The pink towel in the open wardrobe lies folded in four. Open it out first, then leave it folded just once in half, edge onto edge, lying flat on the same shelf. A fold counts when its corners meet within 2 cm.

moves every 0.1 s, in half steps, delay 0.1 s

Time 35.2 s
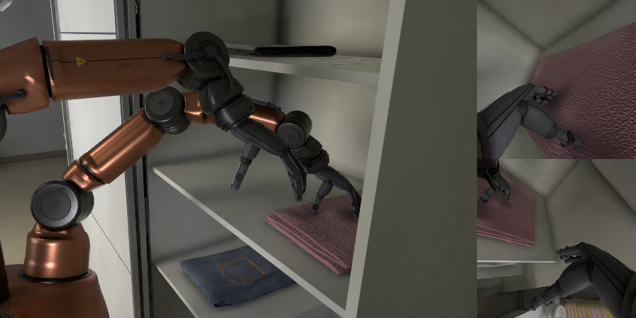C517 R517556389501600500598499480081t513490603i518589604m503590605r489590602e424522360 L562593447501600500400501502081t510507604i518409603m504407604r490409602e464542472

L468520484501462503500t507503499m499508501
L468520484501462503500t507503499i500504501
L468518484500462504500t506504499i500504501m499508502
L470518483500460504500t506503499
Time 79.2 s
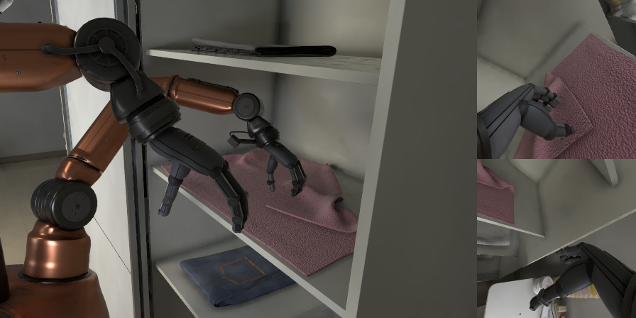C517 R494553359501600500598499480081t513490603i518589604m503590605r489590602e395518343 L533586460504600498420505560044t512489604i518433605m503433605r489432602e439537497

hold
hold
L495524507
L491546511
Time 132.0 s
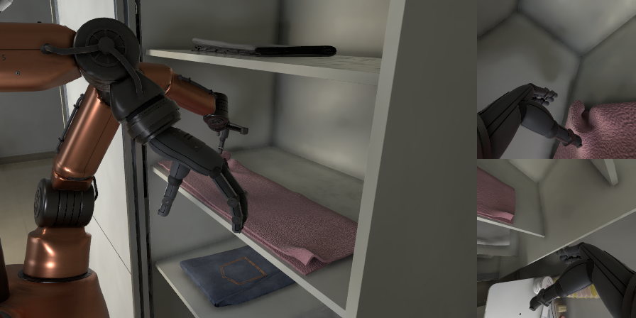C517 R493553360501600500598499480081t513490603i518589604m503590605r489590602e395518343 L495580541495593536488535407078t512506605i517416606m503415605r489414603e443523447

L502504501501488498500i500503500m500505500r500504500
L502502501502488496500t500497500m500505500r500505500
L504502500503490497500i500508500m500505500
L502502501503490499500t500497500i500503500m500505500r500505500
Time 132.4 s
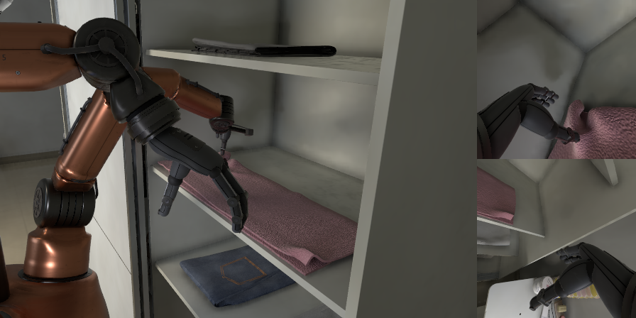C517 R494553360501600500598499480081t513490603i518589604m503590605r489590602e395518343 L496581541494593536497536407067t513501605i517420606m503421605r489420602e447525446

L502502501501488498500t500492500i500507500m500505500r500505500
L504502502501488498500t500492500i500502500m500505500r500505500
L504504500501488498500t500491500i500507500m500505500r500505500
L502504501501488498500t500498500i500502500m500505500r500505500
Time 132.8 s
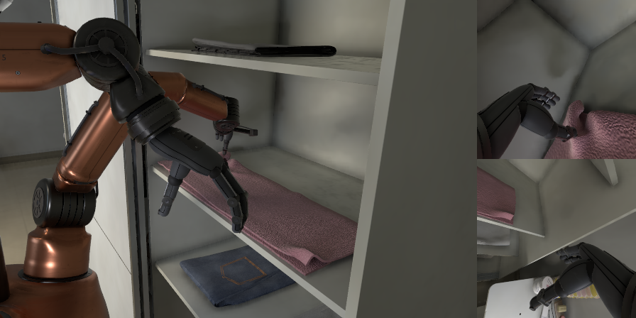C517 R494553360501600500598499480081t513490603i518589604m503590605r489590602e395518343 L497582541492593537505538407054t513494605i517427606m503427605r490426602e451528446

L502502501503490499500t500494499i500507499m500505500r500505500
L502502501503490497500t500498500i500502500m500505500r500505500
L504502500502488496500t500493500i500505500m500505500r500505500
L503502499501488498500t500497500i500505500m500505500r500505500
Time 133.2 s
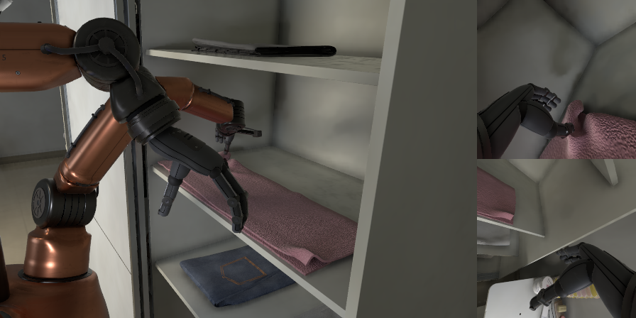C517 R494553360501600500598499480081t513490603i518589604m503590605r489590602e395518343 L497582542490592538513539409042t513488605i517433605m503433605r490432602e454530445

L502504501501488498500t500491500i500507500m500505500r500506500
L504502502503490499500t500496500i500506500m500505500r500505500
L502502501503488499500t500495500i500506500m500505500r500507500
L503502499501488498500t500495500i500507500m500505500
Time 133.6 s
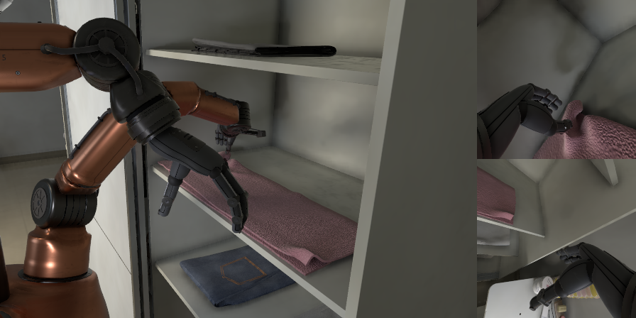C517 R494553359501600500598499480081t513490603i518589604m503590605r489590602e395518343 L498583542488592538522539411029t513481605i517440606m503440605r490439602e457533446

L502504501501488498500t500495500i500507500m500505500r500505500
L504504502502490496500t500495500i500507500m500505500r500505500
L503504503503490497500t500494500i500506500m500505500r500505500
L499508506503492499500t499494500m500505500r500505500
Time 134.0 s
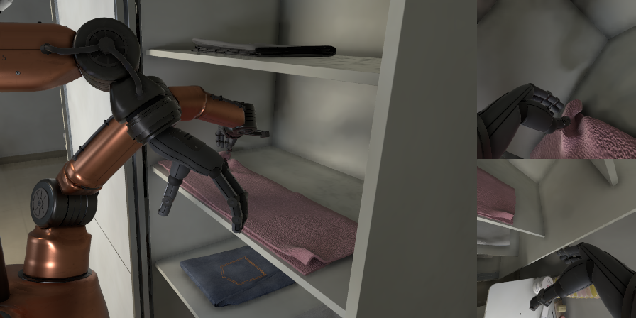C517 R494553360501600500598499480081t513490603i518589604m503590605r489590602e395518343 L498584542486592538530540413016t513476605i517448606m503446605r490445602e461536446

L498516510500494500500t500495498i500504498m500502499r500504500
L495524515t501487495i500508497m500505498
L494526519t500499500i500499500m500502500
L493526521
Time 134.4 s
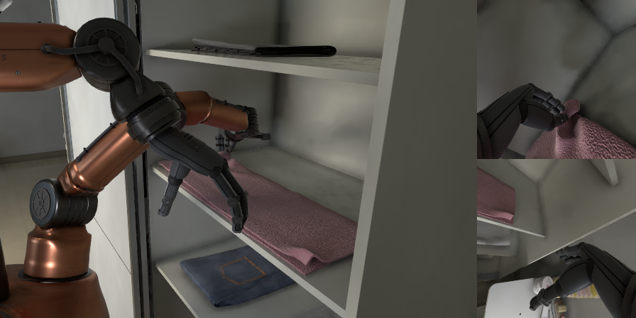C517 R494553359501600500598499480081t513490603i518589604m503590605r489590602e395518343 L498586543485591538534540415005t513469604i517453605m503450605r490450602e464538448

L493524521
L493522521
L492520523
L491514526
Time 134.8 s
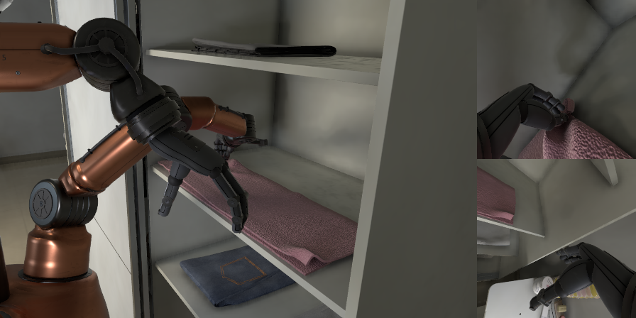C517 R494553359501600500598499480081t513490603i518589604m503590605r489590602e395518343 L497592548485591538534541415005t513469604i517452605m503452605r490451602e466541450

L488508528t500501500i501501500
L487504529
L486504531t500502500
L486504533
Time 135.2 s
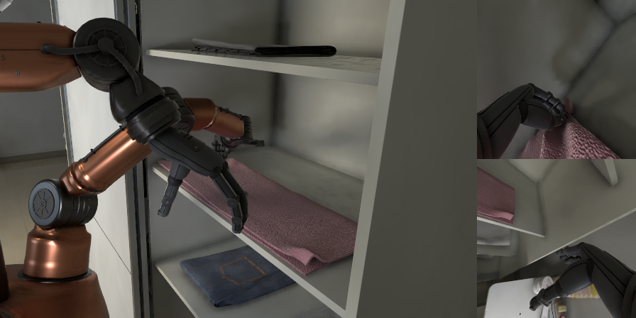C517 R493553359501600500598499480081t513490603i518589604m503590605r489590602e395518343 L495594554485591538534540415005t513469604i518451606m503452605r490451602e467541454

L486504531
L491504520i500501499
Lt499501501
Li499501499
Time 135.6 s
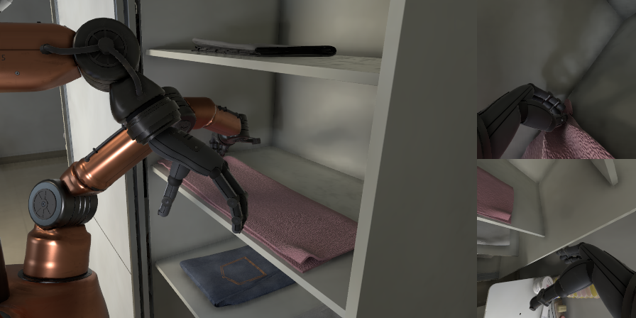C517 R493553359501600500598499480081t513490603i518589604m503590605r489590602e395518343 L492594559485591538534540415005t513469604i518451606m503452605r490451602e467542457

Li499501500
L499502502t499502501i500500501
L500488500e492490503
L502474496t499504500i500498500m500498500r500498500
L506468492500504500500t500504500i500497500
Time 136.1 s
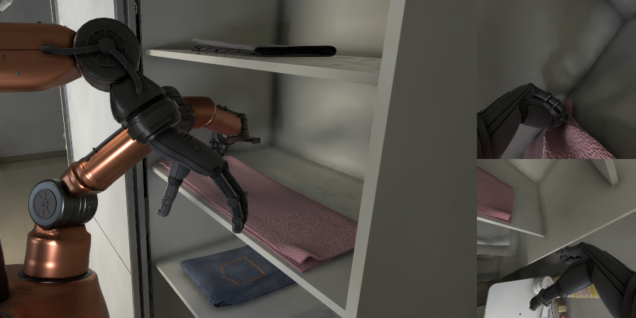C517 R494553359501600500598499480081t513490603i518589604m503590605r489590602e395517343 L492593559485591538534540415005t513470605i518452606m503452605r490451602e466541458

L511470490500506500500t500505500i500495500m500495500r500496500
L515476487500510500500t500503500
L515480487500512500500t500503500i500495500m500495500r500495500
L515482487500512500500t500503499i500495500m500496500r500495500
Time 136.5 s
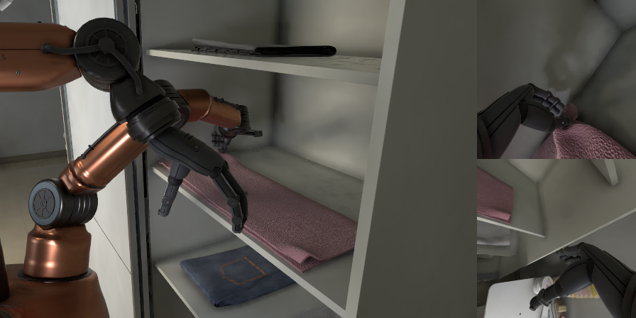C517 R494553359501600500598499480081t513490603i518589604m503590605r489590602e395517343 L494587557487592538530540414015t512475605i518448605m503447605r490447602e463538457

L515482487500512500500t501504500i500495500m500496500
L516484487500512500500t501505500i500495500m500495500r500495500
L517484486500512500500t500505500i500496500m500495500r500495500
L517484486500512500500t500506500i500495500m500494500r500494500
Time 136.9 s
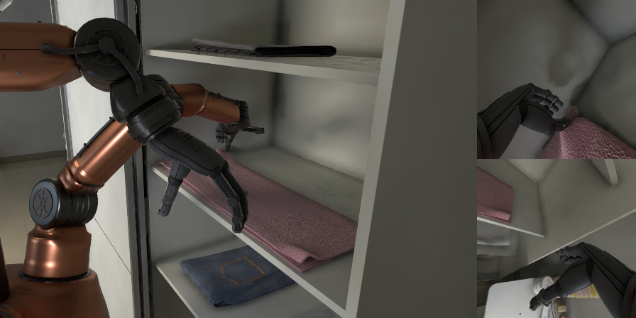C517 R494553359501600500598499480081t513490603i518589604m503590605r489590602e395517343 L497584555490591539523540411023t513478605i518443605m503443605r490443602e460535454

L515484487500510500500m500496500
L508490492500506500500r500498500
hold
hold
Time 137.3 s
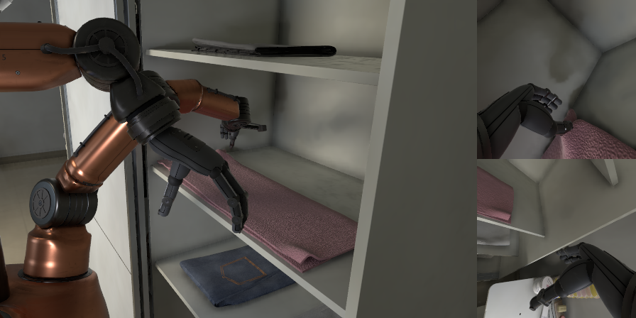C517 R494553359501600500598499480081t513490603i518589604m503590605r489590602e395517343 L501581552493591540516540410035t513484605i518437605m503437605r490436602e458533453

hold
R526518526501494498500r500497500
R554538552500486496500t500507502i500496501m500498500r500494500
R566546564501484494500t500504501m500495500r500496500 L502500501
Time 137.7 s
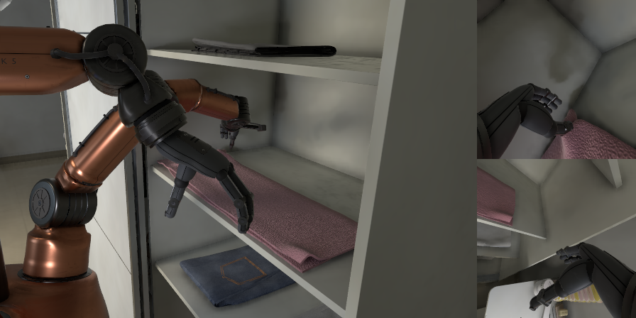C517 R497556363502600500599498483081t513490603i518589604m503590605r490588602e397517344 L501580552493591540516540410035t513485605i518437605m503437605r490436602e458533453

R565544566501484494500t500504501i500494501m500495500r500495500
R562544562501484494500t500505500i500495500m500495500r500496500
R564544563502484494500i500495500m500495500r500495500
R564544563502484494500t500504500i500496500m500495500r500495500
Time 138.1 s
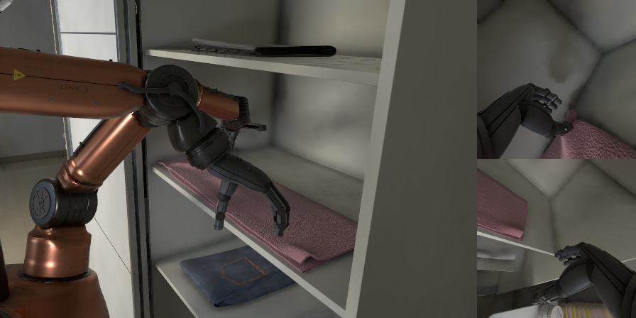C517 R511566377506600500600495495073t513497605i518581606m503583605r490582602e410519348 L501581552493592540516540410035t513485605i518437605m503437605r490436602e458533453

R564544563501484494500t500504500i500496500m500495500r500495500
R563544565501484494500t500504500i500496500m500495500r500495500
R563542565501484494500t500504500i500496500m500495500r500495500
R565538566501490498500t500504500i500496500m500495500r500496500
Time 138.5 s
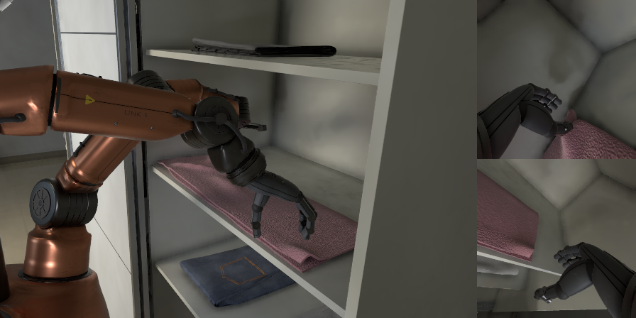C517 R524574389509600502599491506064t513501605i518577605m503578605r490576602e425523355 L501581552493592540516540410035t513485605i518437605m503437605r490436602e458533453

R566534568499496502500t500504500i500496500m500495500r500495500
R567532571498498504500t500504500i500496500m500495500r500496500
R567532571498498506500t500504500i500495500m500495500r500495500
R566532568498498506500t500504500i500496500m500495500r500496500
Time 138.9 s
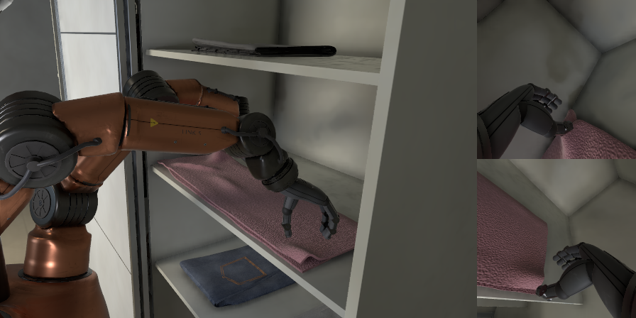C517 R540583406507600501599493511052t513506605i517571605m503571605r490570602e441533365 L501581552493592540516540410035t513485605i518437605m503437605r490436602e458533453

R563532565498498504500t500504500i500495500m500495500r500497500
R545530548t500504500r500498500
R526530526500500500500t500504500
R511528509t500508499i500495499m500497499
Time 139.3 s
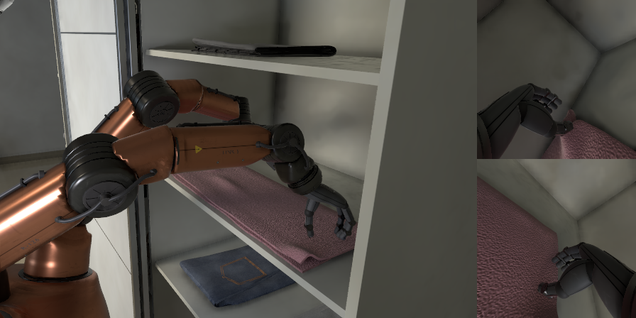C517 R551590418504600500599496512042t513511605i517566605m504566605r490566602e455549379 L501581552493592540516540410035t513485605i518437605m503437605r490436602e458533453

R504528502t500502500i501500500m499500500
R501518498500500500500i500501500m500501500
Rt500498500
Ri500502500
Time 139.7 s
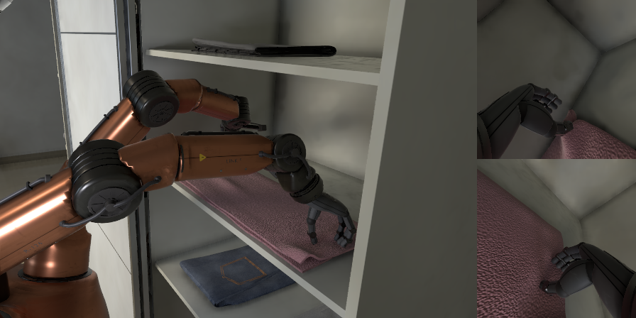C517 R552594418504600501599496512037t513515604i518564605m503565605r490566602e456552381 L501581552493592540516540410035t513485605i518437605m503437605r490436602e458533453

Rt500497500i500502500
Ri500503500
R506506492m500501501
R513508484
R521508476t499497501i500503501m500501501
R524508471
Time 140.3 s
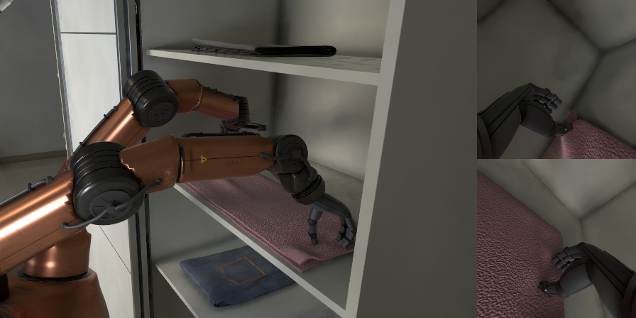C517 R553594418504600501599496512039t514513604i518565605m504565605r490566602e457553381 L501581552493592540516540410035t513485605i518437605m503437605r490436602e458533453

R527508468t497499500
R529508469m499502500
R529508469t497501499
R526508470t497501500
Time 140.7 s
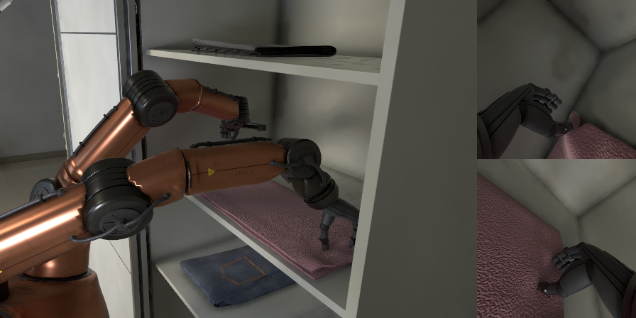C517 R558594412504600501599496512041t514511605i518565606m504565605r490566602e461560381 L501581552493592540516540410035t513485605i518437605m503437605r490436602e458533453

R517510477t497501500i500502500e517558521
Rt497501500
Rm500502501
Rt497501500
